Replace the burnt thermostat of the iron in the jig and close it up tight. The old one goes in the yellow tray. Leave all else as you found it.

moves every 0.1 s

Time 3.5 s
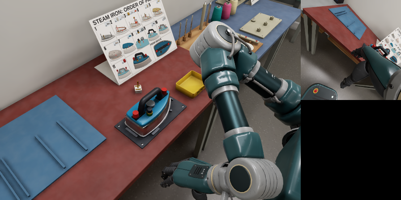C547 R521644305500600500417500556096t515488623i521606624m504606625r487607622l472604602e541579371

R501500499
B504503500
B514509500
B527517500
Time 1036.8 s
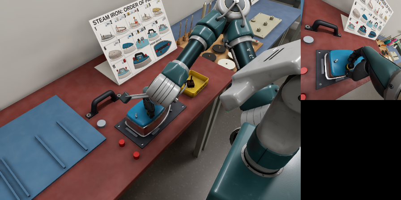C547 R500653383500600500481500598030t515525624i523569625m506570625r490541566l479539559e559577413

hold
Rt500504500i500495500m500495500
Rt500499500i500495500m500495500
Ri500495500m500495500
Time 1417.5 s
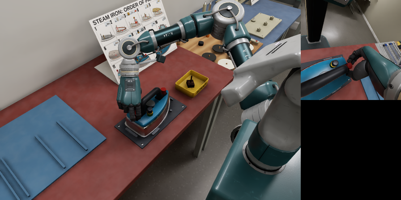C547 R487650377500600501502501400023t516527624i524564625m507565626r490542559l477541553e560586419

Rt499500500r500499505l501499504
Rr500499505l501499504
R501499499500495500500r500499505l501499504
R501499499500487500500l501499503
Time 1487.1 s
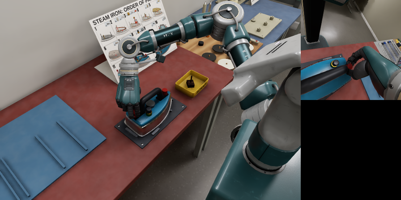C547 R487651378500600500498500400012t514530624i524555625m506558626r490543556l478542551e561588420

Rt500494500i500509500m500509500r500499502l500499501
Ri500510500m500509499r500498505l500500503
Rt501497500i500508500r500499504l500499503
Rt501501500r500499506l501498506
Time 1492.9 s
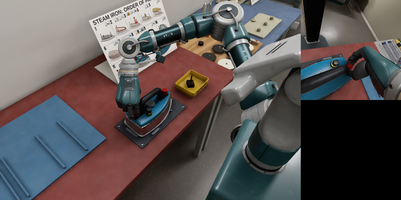C547 R487651378500600501498501400017t515527624i523559625m506560626r490541557l478542551e561588420

Rt501497500m500511499l500498504
Rt500499500i500506500m500507499r500499506l500499504
Rt500501500m501501500r500499506l501499505
R500500498500498500500t500502500r500499506l501499504
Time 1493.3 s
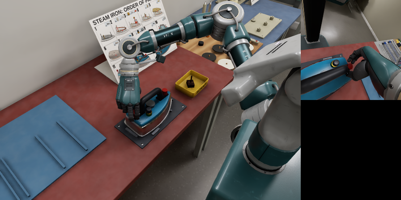C547 R487651378500600501499501400027t515525624i523566625m506568625r490540563l478540557e561588420

R500500499500491500500l501499503
R501499499500484500500
R500499498500482500500
R501500498500482500500l500500501
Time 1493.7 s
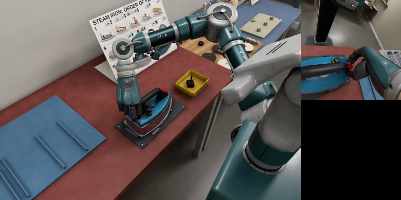C547 R487651378500600500521500402025t515526624i523566625m507567626r490540565l479539559e556588419

R501500499500482500500
R501499499500481500500
R501500498501481500500i501500500
R500500498501482500500
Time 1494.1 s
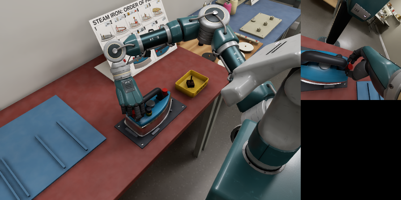C547 R487651378499600501548501412025t515526624i524566625m507567626r490540565l479539560e550589417

R500499498500482500500e485498493
R500499499500482500500
R501499499500482500500
R501500499500482500500
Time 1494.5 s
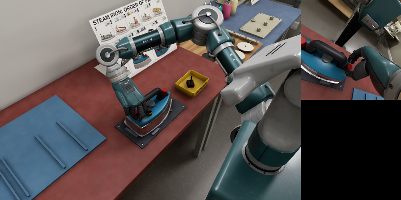C547 R487651378499600500570500428025t515526624i524566625m507567626r490540565l479539560e544589415

R501500499501482500500
R501500498501482500500
R500500498500481500500
R500500499500484499500
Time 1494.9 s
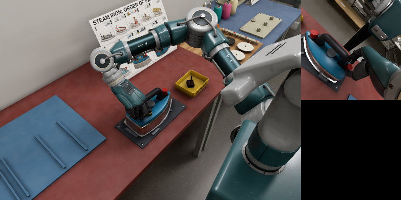C547 R487651378499600500587501450026t515526624i524566625m507567626r490540565l479539560e539589412

R500499499501491499500
hold
Rt500501500
R501500498
Ri500496500m500495500
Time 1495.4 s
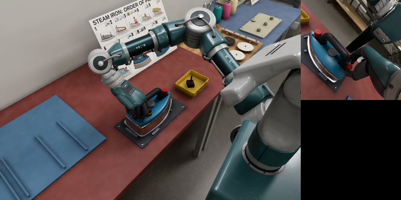C547 R487651378500600501589500454026t515526625i524566625m507567626r490540565l479539560e538589412

Rt500501500i500495500m500494500
Ri500495500m500494500
Ri500494500m500494500
Ri500495500m500494500
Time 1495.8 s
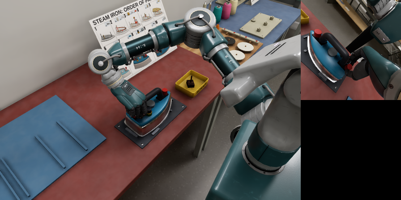C547 R487651378500600501589500454018t515526625i524559626m507559626r490540565l479539560e538589412

Rt500501500i500494500m500494500
Ri499494500m500494500
Ri499494500m500494499
R500500499500502501500t500505499i499498499m499497498
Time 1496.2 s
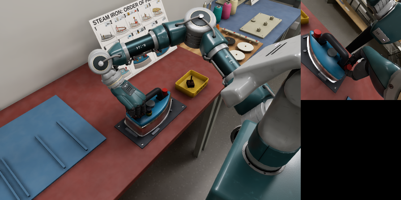C547 R487650378500600500589500454013t516526625i524554626m507553626r490540566l478539560e538589412

R499500500500509501500t500512498i499495498m499495497r500501499l501500498
R499500500500516500500t501515496i499494497m499493496r500500497
R499500499500519500500t501514497m499491496r500500497l501500497
R499500499500519500500t502512497r500500497
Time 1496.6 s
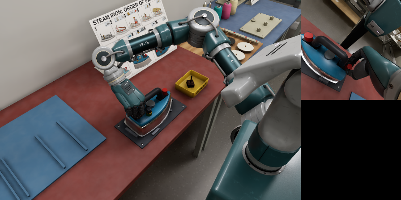C547 R487651378500600500576500435009t514530624i524553625m506555626r490540563l479539557e541589413

R499500499500519500500r500500497l501501497e510498504
R498499500500519500500m500490495r500500497
R499499500500518501500i498494498r500500497l500500498
R499500500501518501500t503511497m500490495r500501497l500500498
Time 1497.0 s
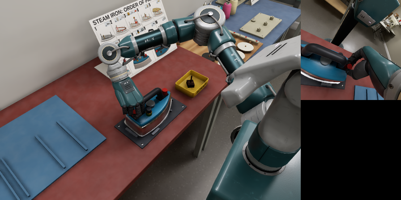C547 R487651378500600500556500417009t514530624i524553626m507555627r490540559l479539554e546589415

R500500500501519500500
R500500500500519500500m499490495r500501498l500501498
R500500500500519501500
R500500500501519501500
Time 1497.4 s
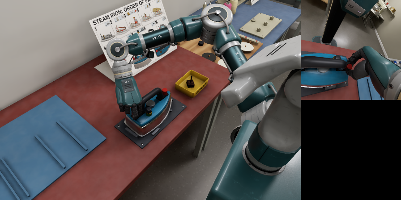C547 R487651378500600500530500405009t514530624i524553626m507556627r490541557l479540552e552589418

R500500500501519500500r499501499l500501499
R500500500500519500500
R500500500500519500500
R501500500501516500500t504511497m499489494r500502499
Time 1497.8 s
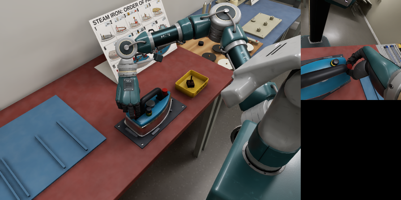C547 R486651378500600500503500400009t514530624i524553626m507556627r490542556l478541551e559589419

R501500500501509500500
hold
hold
R500500499500500500500
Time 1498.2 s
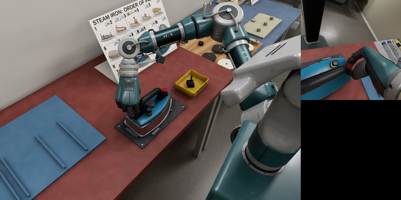C547 R486651378500600500498500400009t515530624i524553626m507556627r490543556l478541551e561588420

hold
hold
hold
R500500499500500500500
hold
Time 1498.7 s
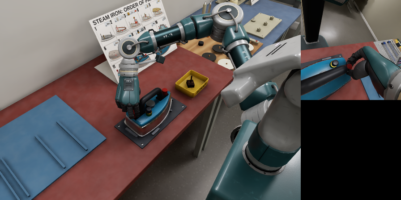C547 R486651378500600500498500400009t515530624i524553626m507555626r490543556l478541551e561589420

Rm498488494
hold
Rt503509498i498494498m499490495
Rt501504499i499498499m500496498
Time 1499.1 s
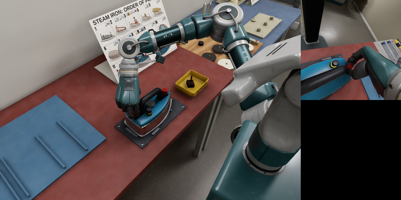C547 R486651378500600499498499400009t516530624i524554626m506554626r490543556l478541551e560589420

Rt499500500i501500500m501501500
Rt499499500i500501500m501502500
Rt499498500i500501500m501503500
Rt500498500i499502500m500503500
Rt500496500i500505500m500505500
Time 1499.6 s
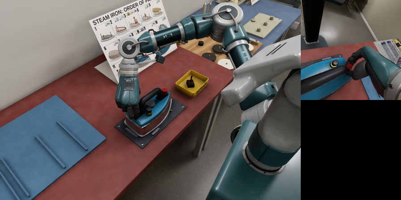C547 R486651378500600500498500400015t516527624i524556626m507558626r490543556l478541551e560589420

Rt500495500i500514499m500510499r500499502l501498503
Rt499497500i500510499r500498506l500498505
R501499498t499501500r500498504
Rt500503500m499501500r500499506
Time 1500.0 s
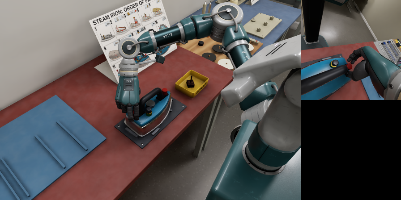C547 R486651378500600500498500400029t515524625i524567625m507567625r490541560l478539555e560589420

R501499499501494500500t500503500i500499500r500499505l501500502
R501499500501486500500
R501500500501482500500r500500502l500500502
R501501500500481500500r500500501l500500502
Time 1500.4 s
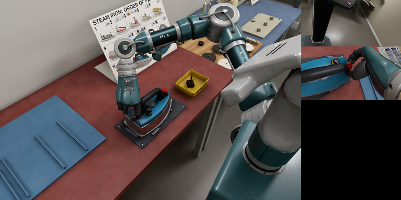C547 R487651378500600501515501401025t515527625i524567625m506567625r490540565l479539558e557589419

R501500499500481500500
R501500498500482500500
R501500498500482500500
R500499499501482500500
